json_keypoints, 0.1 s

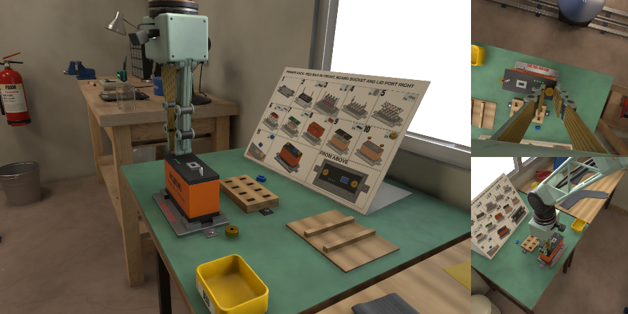R 819 -130 132, 0 0 -100, -10 100 0, 24. Camera 620 -736 325, 46 82 -34, 88 -48 2
{"arm": {"points": [818.8, -130.3, 252.1, 820.8, -152.2, 132.1, 816.5, -108.6, 132.1]}}

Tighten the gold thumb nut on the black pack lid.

{"arm": {"points": [819.6, -129.8, 253.1, 816.7, -148.7, 133.1, 822.2, -111.0, 133.1]}}
